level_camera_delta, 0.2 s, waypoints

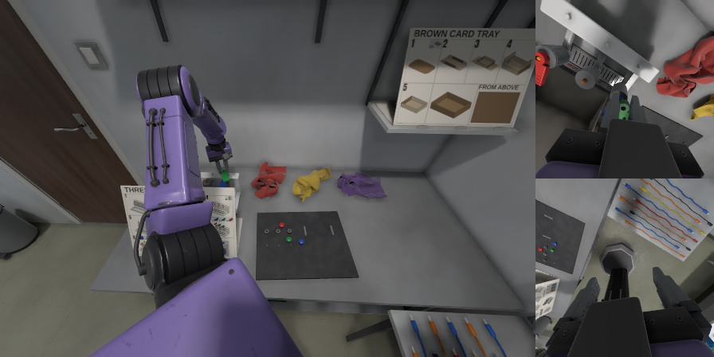R 371 291 -5, 0 100 0, 60 0 -80, 94. L -197 574 624, 1 100 0, 94 -1 35, 20. Base. Head 53 45. Camera 783, 0 71 70, 100 0 0

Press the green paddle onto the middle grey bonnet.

R500499499500500500500 L423512487500544501492 B500500500
